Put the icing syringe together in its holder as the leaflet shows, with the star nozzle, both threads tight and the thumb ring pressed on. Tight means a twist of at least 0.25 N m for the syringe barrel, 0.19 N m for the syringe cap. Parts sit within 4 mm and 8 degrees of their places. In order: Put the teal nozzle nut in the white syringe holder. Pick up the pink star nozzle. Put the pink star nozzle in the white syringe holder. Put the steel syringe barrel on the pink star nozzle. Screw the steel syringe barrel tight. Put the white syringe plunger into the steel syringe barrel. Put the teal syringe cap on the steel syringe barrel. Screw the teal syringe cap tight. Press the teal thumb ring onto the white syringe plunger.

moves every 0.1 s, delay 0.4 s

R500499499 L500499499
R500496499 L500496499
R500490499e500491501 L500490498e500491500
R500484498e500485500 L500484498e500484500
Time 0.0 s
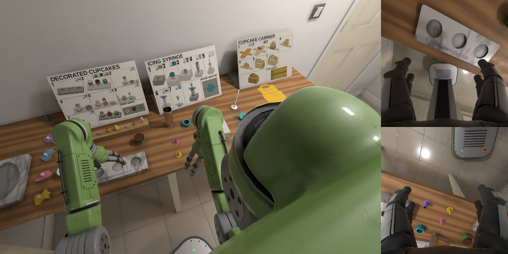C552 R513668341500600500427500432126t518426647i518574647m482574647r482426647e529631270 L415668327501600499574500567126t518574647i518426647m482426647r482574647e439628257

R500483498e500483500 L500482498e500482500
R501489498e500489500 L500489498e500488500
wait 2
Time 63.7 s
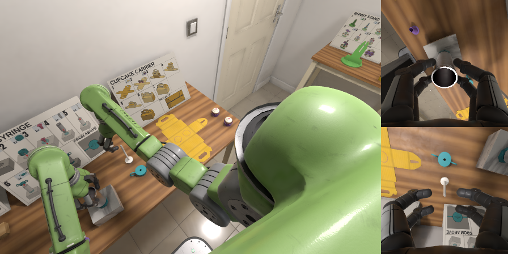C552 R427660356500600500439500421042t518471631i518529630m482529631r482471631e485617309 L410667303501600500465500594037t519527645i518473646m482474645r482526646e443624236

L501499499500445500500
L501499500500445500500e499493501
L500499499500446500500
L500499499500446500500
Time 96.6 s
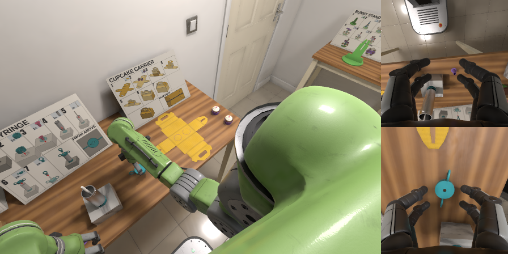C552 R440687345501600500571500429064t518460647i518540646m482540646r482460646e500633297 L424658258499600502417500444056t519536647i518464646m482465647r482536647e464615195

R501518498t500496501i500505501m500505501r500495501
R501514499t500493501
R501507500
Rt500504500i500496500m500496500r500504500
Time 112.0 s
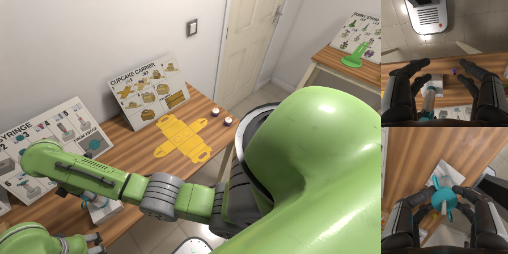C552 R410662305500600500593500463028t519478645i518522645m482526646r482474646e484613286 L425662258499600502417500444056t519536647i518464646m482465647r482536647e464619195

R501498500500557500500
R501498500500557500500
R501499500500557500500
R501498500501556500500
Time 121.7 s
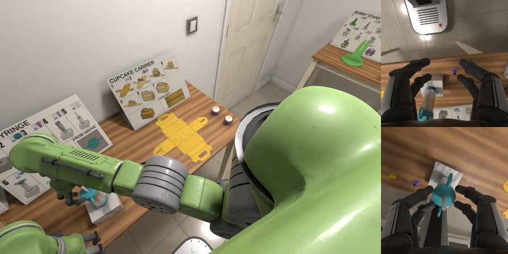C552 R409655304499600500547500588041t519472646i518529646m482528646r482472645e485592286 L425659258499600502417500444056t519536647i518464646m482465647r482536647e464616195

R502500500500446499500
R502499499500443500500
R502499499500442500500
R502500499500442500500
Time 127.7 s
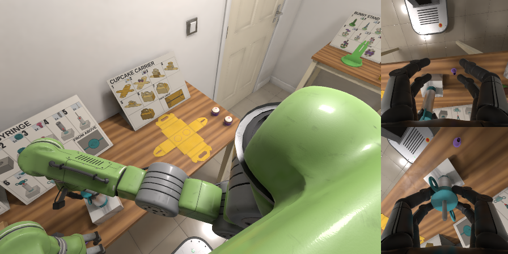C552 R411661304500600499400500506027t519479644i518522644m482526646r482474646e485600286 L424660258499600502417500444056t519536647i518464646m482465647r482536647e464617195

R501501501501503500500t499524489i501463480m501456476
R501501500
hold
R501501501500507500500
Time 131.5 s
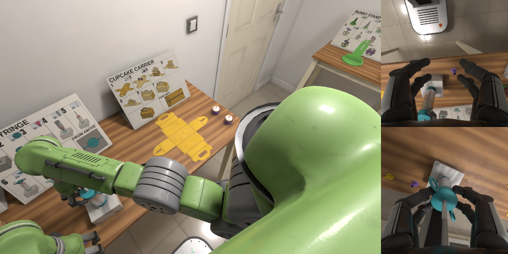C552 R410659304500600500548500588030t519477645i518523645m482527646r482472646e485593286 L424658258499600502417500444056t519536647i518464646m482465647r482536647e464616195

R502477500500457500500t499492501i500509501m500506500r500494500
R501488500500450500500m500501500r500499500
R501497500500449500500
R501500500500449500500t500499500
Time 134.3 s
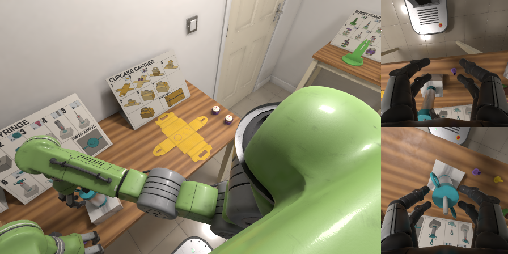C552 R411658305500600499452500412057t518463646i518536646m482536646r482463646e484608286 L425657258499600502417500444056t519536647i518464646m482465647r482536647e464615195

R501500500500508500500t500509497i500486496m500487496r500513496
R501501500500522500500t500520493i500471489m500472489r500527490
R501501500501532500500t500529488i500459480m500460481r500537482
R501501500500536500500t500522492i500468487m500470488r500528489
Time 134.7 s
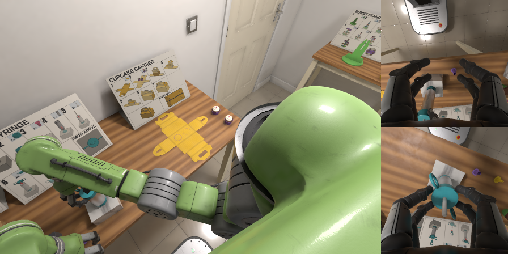C552 R411658305500600500452500412040t518472647i518528647m482528646r482472646e484608286 L424657258499600502417500444056t519536647i518464646m482465647r482536647e464615195

R502501500500528501500t499525490i500464484m500467486r500531486
R502500500500514501500t499528487i500461480m500464482r500536482
R501500500500504500500t499531486i500457477m500460479r500539479
Re497519500
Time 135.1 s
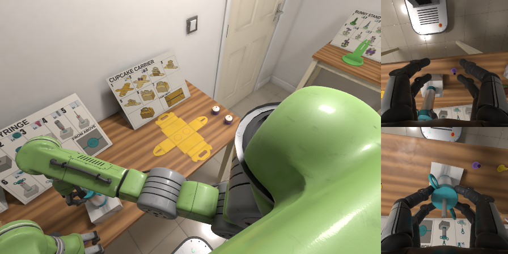C552 R411659305500600500431500428035t519474646i518526646m482524645r482477645e484606286 L424657258499600502417500444056t519536647i518464646m482465647r482536647e464615195

Rt499525490i500463483m500467485r500532485e498520500
Rt499523491i500466486m500470487r500529488
hold
R501500499500508501500t499526489i500462482m500465483r500533484
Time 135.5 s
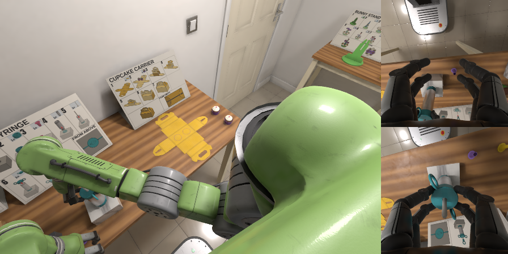C552 R411659305500600500415500448034t519475645i518525645m482524645r482478645e484605286 L424657258499600502417500444056t519536647i518464646m482465647r482536647e464615195

R501500500500522501500t499521492i500468487m500472488r500527489
R501500500500532500500t499523491i500466485m500470487r500529487
R501501500500536500500t499526489i500462482m500465484r500533484
R501501500500528500500t499529487i500458478m500461480r500537481
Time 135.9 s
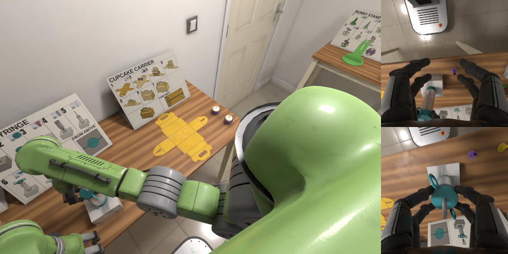C552 R411659305500600500414500449035t519475645i518526646m482524645r482477645e484605286 L424657258499600502417500444056t519536647i518464646m482465647r482536647e464615195

R501500500500514500500t499530486i500457477m500460479r500539480
Rr501539479
R501500500m501460479r501539479
hold
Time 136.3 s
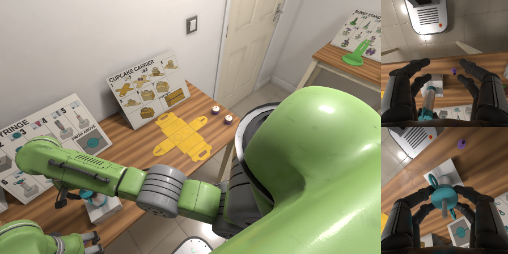C552 R411659305500600500400500491034t520475645i518525646m482524645r482477645e484603286 L424657258499600502417500444056t519536647i518464646m482465647r482536647e464615195

R501500500500508501500
R501500500500522501500
R501500500500532500500
R501500500500536500500
R501500500501528501500
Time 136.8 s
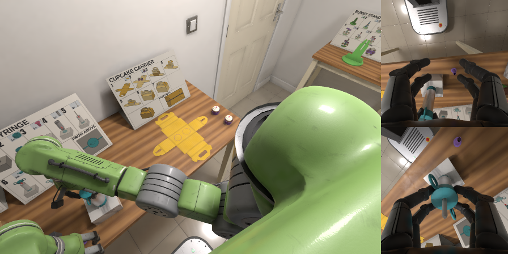C552 R411659305500600500400500497034t520476645i518525645m482523645r482478645e485602286 L424657258499600502417500444056t519536647i518464646m482465647r482536647e464615195

R501500500501514501500
R501500500500504500500i501457477m501460479r501539480
Ri501457477m501460479r501539480
Ri501457476m501460478r501539479
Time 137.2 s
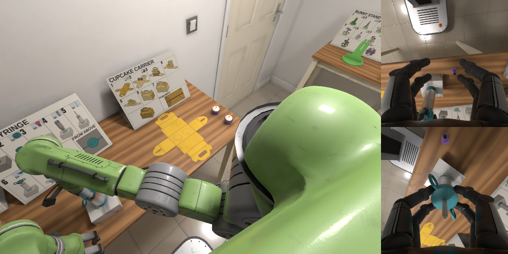C552 R411659304500600499407500536034t520476645i518525645m482523645r482478645e485600286 L424657258499600502417500444056t519536647i518464646m482465647r482536647e464615195

R501500500500508501500i501457476m501460478r501539479
R501500500500522501500i501457477m501460479r501539480e501504500
R501500500501532501500i501457477m501460479r501539480e500505500
R501500500501535500500i502457477m502460479r502539480
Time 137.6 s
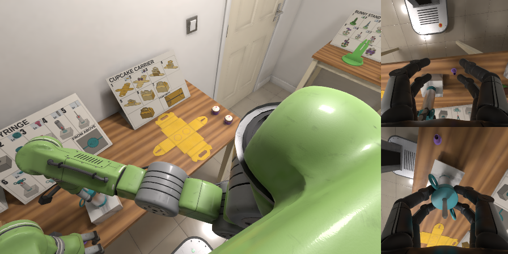C552 R411659304500600500412500548034t520476645i518525645m482523645r482478645e485599286 L424657258499600502417500444056t519536647i518464646m482465647r482536647e464615196

R501500500500528500500t498530486i502457476m502460478r502539479
R500499500500515501500i502457476m502460478r502539479
Ri502457477m502460479r502539480
Ri502457477m502460479r502539480
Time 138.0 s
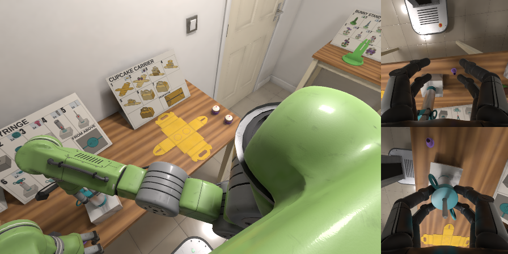C552 R411658304500600500428500569034t520476645i518525645m482523645r482478645e485599286 L424657258499600502417500444056t519536647i518464646m482465647r482536647e464615196

Ri502457477m502460479r502539480
R501500500501507500500i502457476m502460478r502538479e500506500 Le500499500
R501500500501521500500i502457476m502460478r502538479
R501500500500532501500i502457477m502460479r502538480e501501500
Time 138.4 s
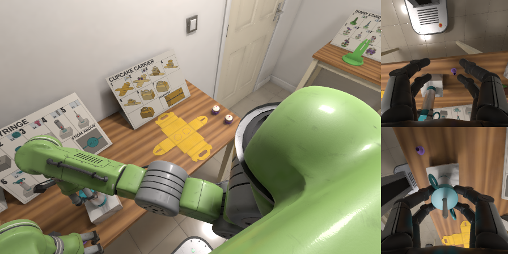C552 R411658304500600500448500586034t520476645i518525645m482523645r482478645e485598286 L424657258499600502417500444056t519536647i518464646m482465647r482536647e464615196

R501500501500536501500i502457476m502460478r502538480e501502500
R501500501501529501500i502457476m502460478r502538480e500505500 Le500500500
R501499501501515500500i502457476m502460478r502538480
Ri502457476m502460478r502538480
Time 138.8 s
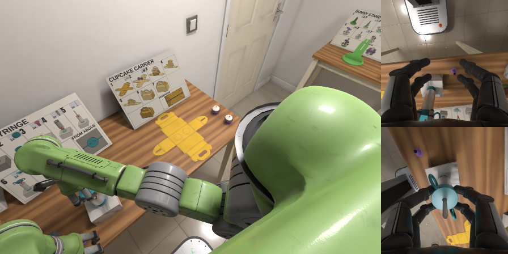C552 R410658304500600500460500592034t520476645i518525645m482523645r482478645e485599286 L424657258499600502417500444056t519536647i518464646m482465647r482536647e464615195

Ri502457476m502460478r502538480
Ri502457476m502460478r502538480
R501500500501507501500i502457476m502460478r502538480
R501500500501521501500i502457476m503460478r503538480
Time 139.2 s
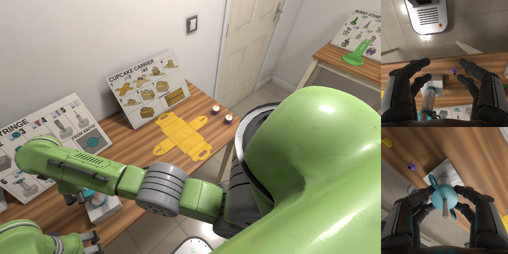C552 R410658304500600500498500600034t520476645i518525645m482523645r482478645e485600286 L424657258499600502417500444056t519536647i518464646m482465647r482536647e464615196

R501500500501532500500i503457476m503460478r503538480e501497499
R501500500500536500500i503457476m503460478r503538480e500503500 Le500499500
R501500500500528500500i503457476m503460478r503538480
R501500500501514501500i503457476m503460478r503538480
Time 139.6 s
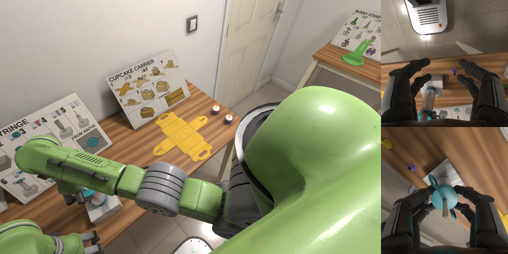C552 R410658304500600500502500600034t520476645i518525645m482523645r482478644e485599286 L424657258499600502417500444056t519536647i518464646m482465647r482536647e464615196

Ri503457476m503460478r503538480
Ri503457476m503460478r503538480
Ri503457476m503460478r503538480
Rt499516495i502476491m502478492r502521493
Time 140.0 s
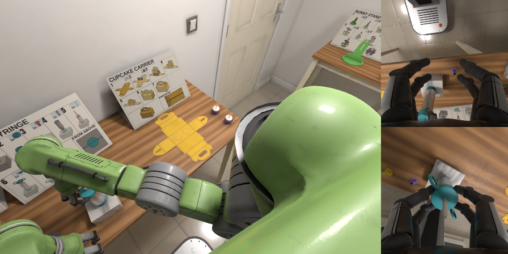C552 R410659304500600499545501589034t520476645i518525645m482523645r482478645e485600286 L424657258499600502417500444056t519536647i518464646m482465647r482536647e464615195

R501499501t500499500i500499500m500499500r500501500
R501498501i500501500m500501500r500499500
R501498501t500500499i500501500m500501500
R500493500t500500499i500501500m500501500r500499500
R500485501t500499500i500502500m500502500r500498500
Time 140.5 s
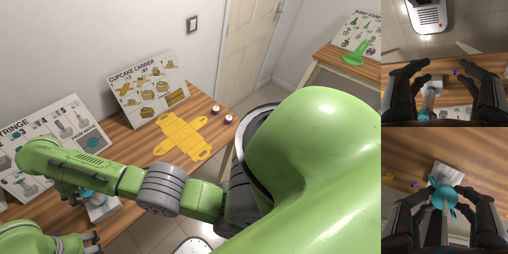C552 R410659304500600500547500588035t520475645i518526646m482524645r482477645e485600286 L424657258499600502417500444056t519536647i518464646m482465647r482536647e464615195

R500476501500490500500t499492501i500508500m500510501r500490501
R502472499500472500500t499490501i500509500m500511500r500488501
R503478498500457500500t499494501i500506500m500508500r500491501
R502488499500450500500m500503500r500497500e497506501 Le500499500
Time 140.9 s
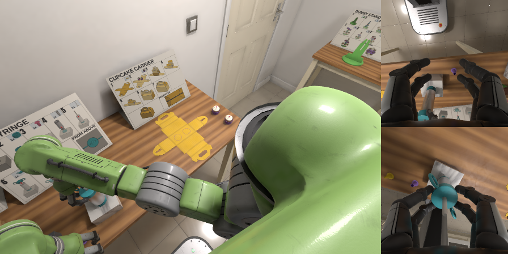C552 R410657304500600500547500588041t520472645i518529646m482527646r482474645e485599286 L424657258499600502417500444056t519536647i518464646m482465647r482536647e464615195

R501497500500448499500
R500500500500448499500
R500500499500448500500
R501499499500449500500
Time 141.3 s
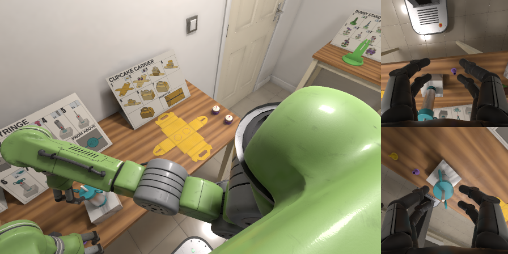C552 R410647304499600500505500600057t519463646i518536646m482537646r482463646e485596286 L424657258499600502417500444056t519536647i518464646m482465647r482536647e464615195

R502499499500449500500e498511501
R502500499500448500500
R502500500500448500500
R501499500500449500500
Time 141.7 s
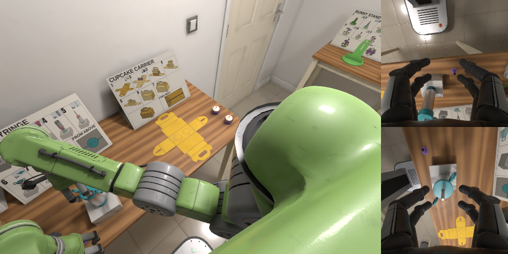C552 R410648304500600500436500577057t519464647i518536646m482537646r482464646e484600286 L425657258499600502417500444056t519536647i518464646m482465647r482536647e464615195

R501500500500449500500
R501500499500448500500e500500500
R501499500500448500500
R501499500500448500500e499499500
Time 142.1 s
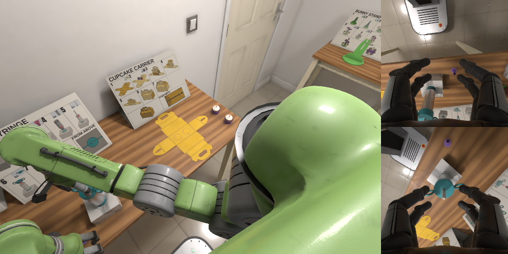C552 R411647304500600500401500512057t519464647i518536646m482537646r482464646e483603287 L424656258499600502417500444056t519536647i518464646m482465647r482536647e464615195

R501500500500455500500
R501499500500465500500e499500500
R502506500500478500500
R502516500500489500500
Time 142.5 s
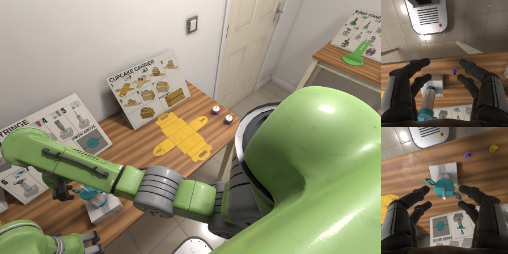C552 R411648305500600500419500441057t519464647i518536646m482537646r482464646e482605287 L425657258499600502417500444056t519536647i518464646m482465647r482536647e464615195

R502523500500496500500
R501522500
R501516500
R501508499
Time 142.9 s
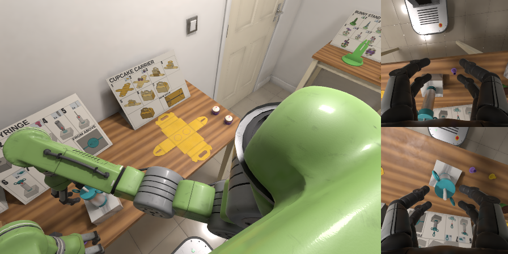C552 R411650305500600500452500412057t519464647i518536646m482537646r482464646e482607287 L425658258499600502417500444056t519536647i518464646m482465647r482536647e464616195

hold
hold
R501500500t500506500i500495500m500495500r500505500
Rt500511500i500489500m500489500r500511500
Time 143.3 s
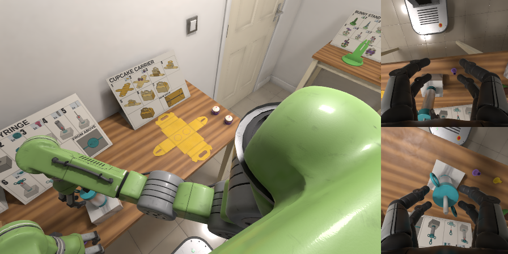C552 R411658305501600500454500411057t519464647i518536646m482537646r482464646e483612287 L425658258499600502417500444056t519536647i518464646m482465647r482536647e464616195

Rt500512500i500488500m500488500r500511500
R501500500t500505500i500490500m500490500r500510500
R501500500500508500500t500499500i500502500m500496501r500504501
R501501500500522500500t500503499i500498499m500499500r500500501
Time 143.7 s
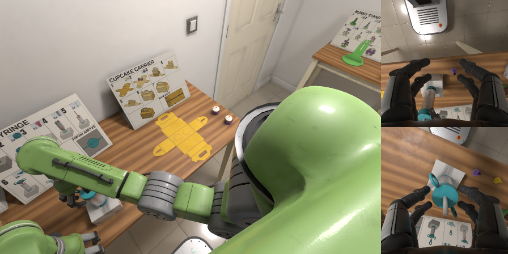C552 R411659305500600500454500411051t519467647i518534646m482534646r482466646e483612287 L424658258499600502417500444056t519536647i518464646m482465647r482536647e464616195

R502501500501532500500t500517495i500480494m500482494r500517494
R502500501501536500500t500527490i500464486m500468486r500530486
R503500501500529500500t500528489i500463484m500463482r500534483
R502499500500515501500t499529487i500460481m500460479r500537481
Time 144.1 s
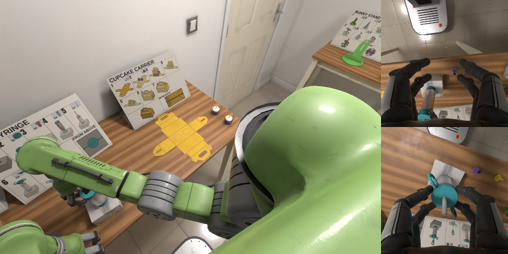C552 R411659305500600499447500415043t519471647i518530647m482526647r482476647e483612287 L424658258499600502417500444056t519536647i518464646m482465647r482536647e464616195

Rt499531485i500456478m500457476r500540478
Rt499532485i500455477m500456476r500541477
hold
R501499500500502500500t499517494i500475492m500476491r500523491
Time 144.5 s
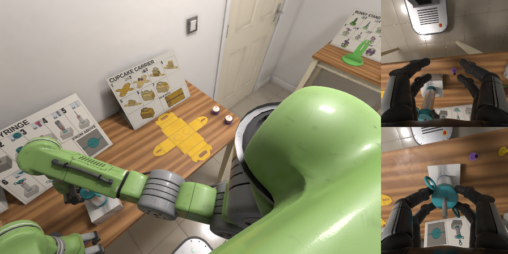C552 R411659305500600500417500445035t519475646i518527646m482524646r482478646e484610287 L424658258499600502417500444056t519536647i518464646m482465647r482536647e464616195

R501498500t500499500i500499500m500500501r500500501
R501497500i500501500m500501500r500499500
R501497500t500499500i500501500m500501500r500499500
R501497500500498500500t500499499i500501499m500501499r500499499
R501497499500493500500t500498499i500502499m500501499r500498499
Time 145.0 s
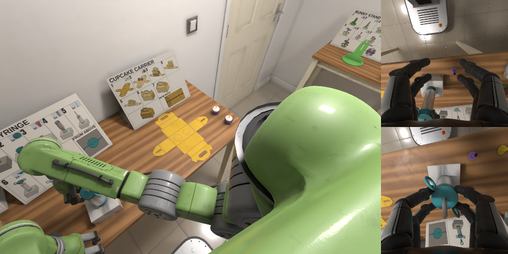C552 R411659305500600500417500445035t519476646i518527646m482524646r482478646e484610286 L424658258499600502417500444056t519536647i518464646m482465647r482536647e464616195

R501497499500486500500t499492500i500508500m500509500r500489500
R502498499500479500500t499490500i500509500r500488500
R502493500500480500500t499494501i500505501r500492501
R502484500500489500500i500500501
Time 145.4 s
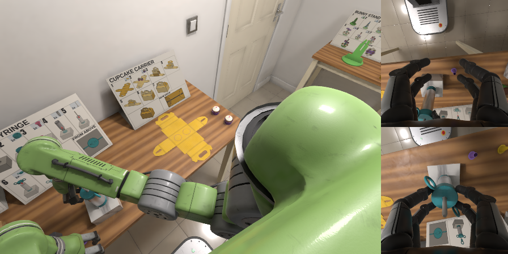C552 R411659305500600500416500446041t519472646i518529646m482527647r482475646e484610286 L425658258499600502417500444056t519536647i518464646m482465647r482536647e464616195

R501472500500496500500t500501500
R501462501t500501500i500499500
R507458506501500501500
R517460513503500503500
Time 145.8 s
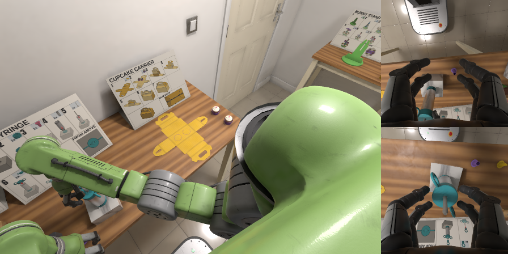C552 R411657305500600500433500426058t518463646i518537646m482535647r482465646e484610286 L424658258499600502417500444056t519536647i518464646m482465647r482536647e464616195

R530469522505500505500
R542481531507500507500
R549489538508500509500
R551491540508500509500
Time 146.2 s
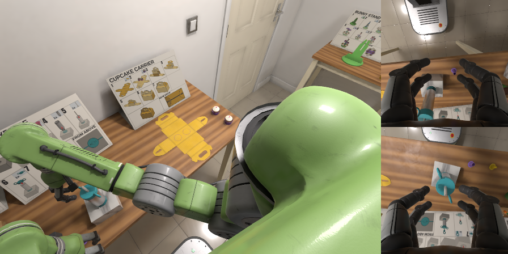C552 R412643306499600500436500424056t518464647i518536647m482536647r482464647e483602287 L425658258499600502417500444056t519536647i518464646m482465647r482536647e464616195

R551491538508500509500
R551492537509500509500
R549492534509500508500
R545493531508500507500e526521495 Le500499500
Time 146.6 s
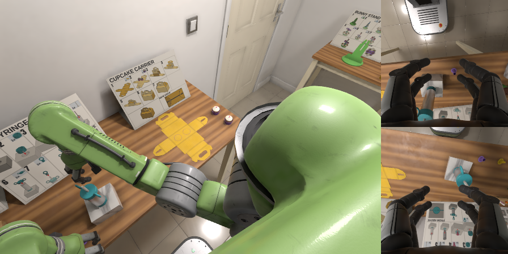C552 R426634318488599509436499423056t518464647i518536647m482536647r482464647e498604287 L425658258499600502417500444056t519536647i518464646m482465647r482536647e464616195

R537494525506500506500
R527497519505500504500
R517499511503500502500
R508501504
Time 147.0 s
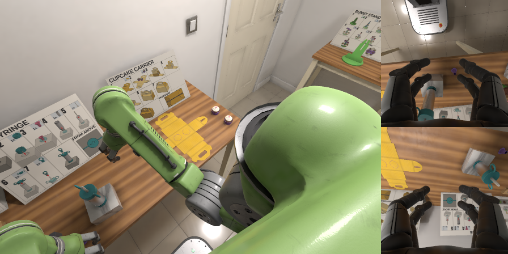C552 R445630334474594520436499423056t518464647i518536647m482536647r482464647e514613285 L424658258499600502417500444056t519536647i518464646m482465647r482536647e464616195

hold
hold
hold
hold
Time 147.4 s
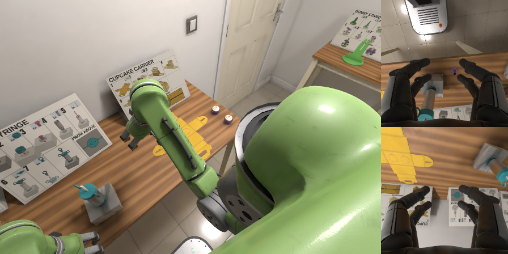C552 R457628343467591526437500423056t518464647i518536647m482536647r482464647e519618284 L424657258499600502417500444056t519536647i518464646m482465647r482536647e464615195

hold
R500500500
hold
hold
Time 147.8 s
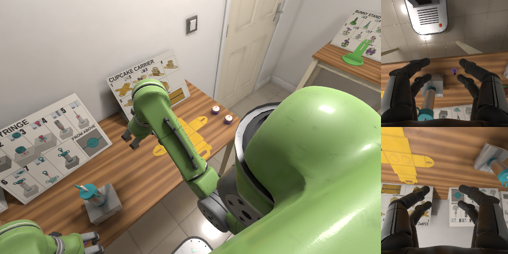C552 R457628343468591527437500423056t518464647i518536647m482536647r482464647e520618284 L424657258499600502417500444056t519536647i518464646m482465647r482536647e464615195

hold
B500501500
B500505500
B499511500
B499518500
B499524499
B499530499
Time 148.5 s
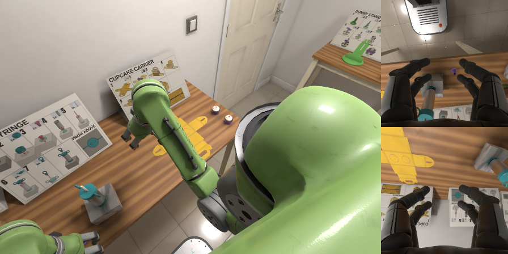C552 R457628343468591527436500423056t518464647i518536647m482536647r482464647e520618284 L424657258499600502417500444056t519536647i518464646m482465647r482536647e464615195

B498536499
B498541500
B498546499
R500499498 B497550499
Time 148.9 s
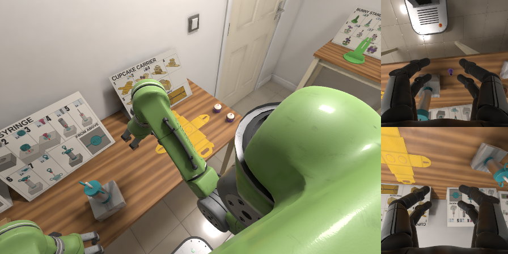C552 R457628343468591526436500423056t518464647i518536647m482536647r482464647e518618283 L424657257499600501417500444056t519536647i518464646m482465647r482536647e463615194

B497554499
B497558500
B497561499
B497563499
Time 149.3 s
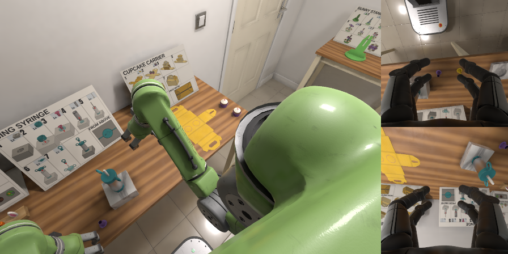C552 R457628343468591526436500423056t518464647i518536647m482536647r482464647e519618283 L424657257499600501417500444056t519536647i518464646m482465647r482536647e463615195

B497566499
B497568499
B497569499
B497569499
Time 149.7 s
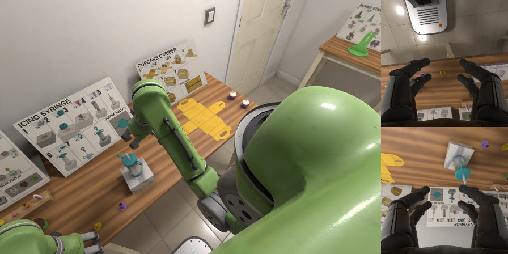C552 R457628343468591527436500423056t518464647i518536647m482536647r482464647e519618283 L424657258499600501417500444056t519536647i518464646m482465647r482536647e464615195

B496569499
B496569498
B497568499
B497566499
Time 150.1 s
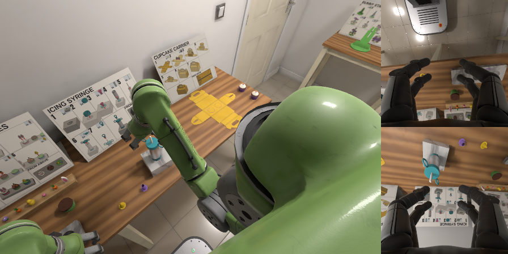C552 R457628343468591527436500423056t518464647i518536647m482536647r482464647e520618283 L424657258499600502417500444056t519536647i518464646m482465647r482536647e464615195

B497563499
B497560499
B497556499
B497553499
